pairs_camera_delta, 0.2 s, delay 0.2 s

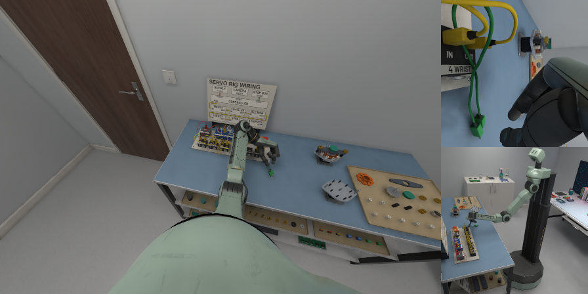R 282 86 833, 26 96 14, 94 -29 20, 4, tips 20 40 149, 21 74 150, 8 52 90, -13 49 80. Base. Head -8 50. Camera 778, 0 -65 -76

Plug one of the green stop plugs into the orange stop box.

position x=+2 y=+10 z=-1 rotation rx=-0.1 ry=+0.4 rz=+0.2 grip=+5 thumb thumb_x=+0 thumb_y=-4 thumb_z=+0 index index_x=+0 index_y=+4 index_z=+0 middle middle_x=+0 middle_y=+0 middle_z=+0 ring ring_x=+0 ring_y=+0 ring_z=+0 | head pan=+0.1 tilt=+0.0
